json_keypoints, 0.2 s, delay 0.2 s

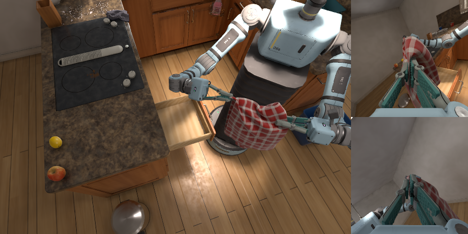R 513 -160 1388, 10 94 34, 72 17 -67, 2. L 507 43 1361, 12 -98 -14, -91 -5 -42, 3. Camera 923 -159 1970, -39 -20 -90, -45 89 0
{"right": {"points": [501.5, -271.9, 1346.7, 505.5, -161.5, 1395.0, 521.1, -157.9, 1380.3]}, "left": {"points": [492.4, 161.2, 1377.4, 496.2, 42.6, 1355.7, 517.3, 43.8, 1365.5]}}

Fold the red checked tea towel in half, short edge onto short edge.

{"right": {"points": [501.4, -271.9, 1346.8, 506.0, -161.4, 1394.4, 520.3, -158.0, 1381.0]}, "left": {"points": [492.3, 161.2, 1377.5, 497.6, 42.7, 1356.5, 515.8, 43.8, 1365.0]}}
